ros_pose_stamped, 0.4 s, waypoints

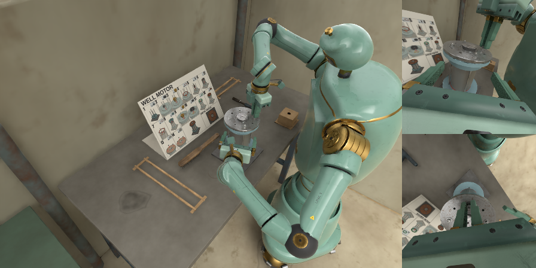R 361 7 240, 0 0 -100, -59 81 0, 9. L 407 119 199, -3 -99 -14, -100 3 0, 108. Base. Camera 374 871 952, 18 -69 -70, -97 -24 -1
right_pose: {position: {x: 0.3612, y: 0.0066, z: 0.2405}, orientation: {x: 0.308, y: -0.951, z: 0.001, w: 0.001}}
right_gripper: {position: 0.0094}
left_pose: {position: {x: 0.4072, y: 0.1194, z: 0.1993}, orientation: {x: 0.523, y: -0.543, z: 0.457, w: 0.472}}
left_gripper: {position: 0.1083}
base: {forward: 0.0000, left: 0.0000, turn_left: 0.000}

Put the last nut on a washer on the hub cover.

right_pose: {position: {x: 0.3609, y: 0.0062, z: 0.2385}, orientation: {x: 0.271, y: -0.963, z: 0.001, w: -0.001}}
right_gripper: {position: 0.0072}
left_pose: {position: {x: 0.4072, y: 0.1194, z: 0.1995}, orientation: {x: 0.523, y: -0.543, z: 0.457, w: 0.472}}
